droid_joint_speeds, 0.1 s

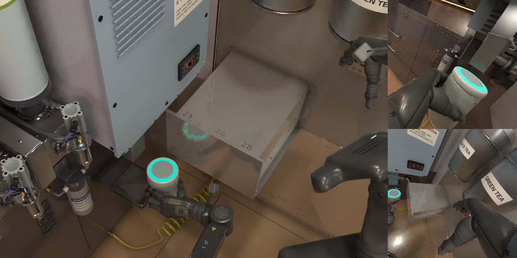R joints 148 27 -66 97 97 -115 72, 429 -88 1134, 0 0 -100, 100 0 0, 96, tips 15 -12 123, 21 106 124, 4 106 125, -13 107 122, -28 104 102. L joints 33 19 -43 82 -55 -85 168, 603 287 563, 92 20 -34, 16 -98 -15, 87, tips 14 6 125, 20 -98 126, 4 -92 127, -12 -90 121, -27 -92 108. Torso joints 105. Camera -128 379 1804, 59 -15 -79, -20 -98 3

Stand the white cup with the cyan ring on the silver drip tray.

[0.00, 0.00, 0.00, 0.00, 0.00, 0.00, 0.00, 0.00, 0.000, 0.000, 0.000, 0.000, 0.000, 0.000, 0.000, 0.000, 0.000, 0.000, 0.000, 0.000, 0.000, 0.000, 0.000, 0.07, 0.13, 0.06, -0.14, 0.06, 0.33, 0.15, 0.25, 0.000, 0.000, 0.000, 0.000, 0.000, 0.000, 0.000, 0.000, 0.000, 0.000, 0.000, 0.000, 0.000, 0.000, 0.000, 0.000]
